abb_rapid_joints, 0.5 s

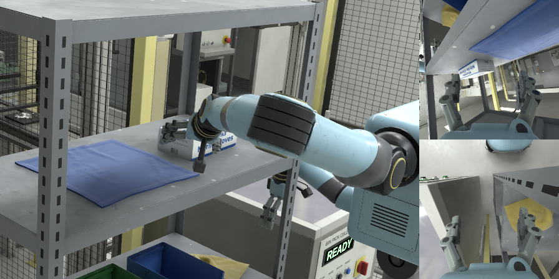R joints 27 0 81 0 -108 0, 515 -241 1100, 0 0 -100, 0 100 0, 104. L joints 0 113 131 93 -21 0, 467 286 1479, 69 -44 -58, 66 72 23, 104. Torso joints 749. Camera -530 1491 2004, 58 -75 -31, -77 -64 10
T_ROB_R: MoveAbsJ [27.2,0.0,80.5,0.1,-107.9,0.0], vmax, fine, tool0;
T_ROB_R: g_MoveTo 104.0;
T_ROB_L: MoveAbsJ [-0.4,112.6,131.1,92.9,-20.9,0.5], vmax, fine, tool0;
T_ROB_L: g_MoveTo 104.0;
Set_torso [749.3];

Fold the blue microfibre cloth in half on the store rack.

T_ROB_L: MoveAbsJ [0.7,110.2,131.4,100.4,-23.2,-8.3], vmax, fine, tool0;
